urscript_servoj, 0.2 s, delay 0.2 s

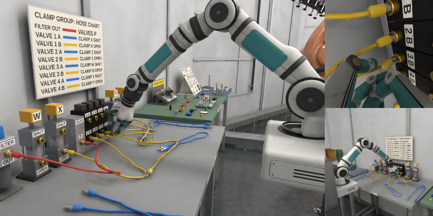R joints 4 41 90 8 19 52, 780 -39 60, 50 1 -87, 39 -89 22, 41, tips 0 -16 147, -20 7 93, 16 21 146, -25 34 158, 12 4 124. Torso joints 670. Base. Camera 159 806 393, 40 -89 -22, -91 -41 1
servoj([0.0711, 0.7239, 1.5651, 0.1352, 0.3305, 0.9161])
rq_move(189)
set_thumb([0.000, -0.016, 0.147])
set_index([-0.020, 0.007, 0.093])
set_middle([0.016, 0.021, 0.146])
set_ring([-0.025, 0.034, 0.158])
set_little([0.012, 0.004, 0.124])
set_torso([0.670])
set_base([0.000, 0.000, 0.0000])

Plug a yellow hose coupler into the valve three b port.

servoj([0.0167, 0.7052, 1.5862, -0.3338, 0.3174, 1.3472])
rq_move(188)
set_ring([-0.027, 0.038, 0.158])
set_little([0.013, 0.004, 0.124])
set_base([0.000, 0.000, -0.0001])
